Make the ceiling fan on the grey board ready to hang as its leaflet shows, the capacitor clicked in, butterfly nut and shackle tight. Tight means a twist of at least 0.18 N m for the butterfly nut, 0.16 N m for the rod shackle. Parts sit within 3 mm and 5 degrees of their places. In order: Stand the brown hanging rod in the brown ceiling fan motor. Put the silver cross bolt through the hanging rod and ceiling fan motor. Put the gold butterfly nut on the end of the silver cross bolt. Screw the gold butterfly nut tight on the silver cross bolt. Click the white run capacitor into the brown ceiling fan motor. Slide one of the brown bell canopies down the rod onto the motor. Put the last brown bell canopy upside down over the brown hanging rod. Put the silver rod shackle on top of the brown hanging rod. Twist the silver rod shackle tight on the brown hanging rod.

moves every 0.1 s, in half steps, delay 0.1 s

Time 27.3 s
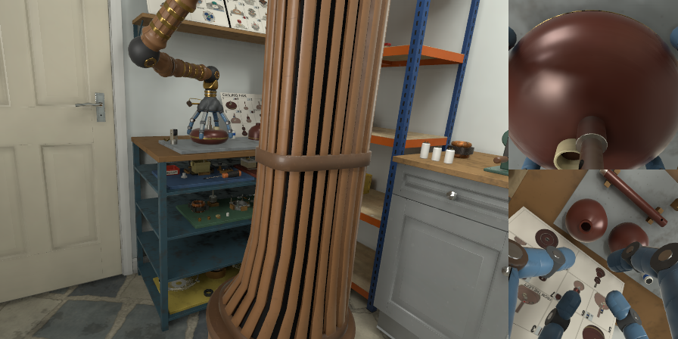C514 R532490715500600500411500454053t500461678i534500678m500534678r466500678e625425668 L446559638500600500402500522195t500610679i610500679m500390679r390500679e398476545

Rt500498501
Rt500495502 Lt500496500i495500500m500505500r505500500
Ri504500501m500504501r496500501 Lt500502500i501500500m500504500r504500500
Lt500502500m500505500r505500500
Lm500501500r504500500
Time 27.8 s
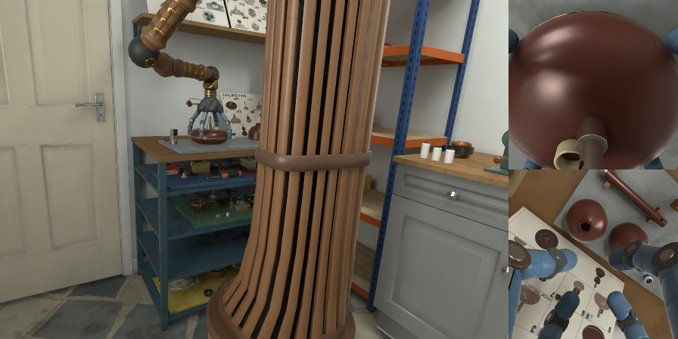C514 R532490715500600500411500454053t500463678i536500679m500536679r464500679e625425668 L446559638500600500402500522190t500606679i607500678m500396679r397500679e398476545

Lt500499500i498500501r499500500
Lt500495502i491500503m500506502r505500502
R499496496 Lt500490502i485500504m500514503r512500503
Lt500488503i480500504m500519503r518500503
Li481500504m500518503
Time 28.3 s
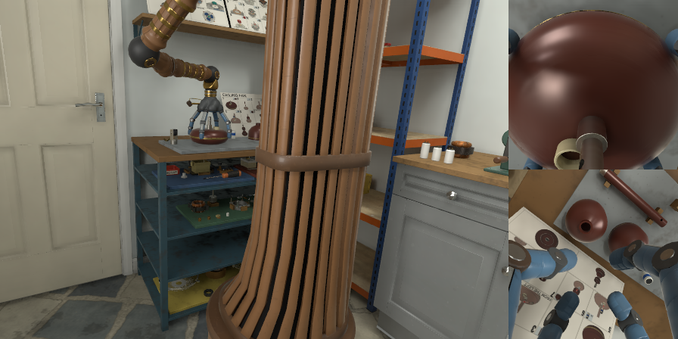C514 R532489715500600500411500454054t500463678i537500679m500537679r463500679e625425668 L446559638500600500402500522186t500605679i606500679m500399679r400500680e398476545

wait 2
L499498498500506500500
L499498496500512500500
L499498498499520498500
L499500498499528498500i483502504m503517503r517498503
L499498498500532500500
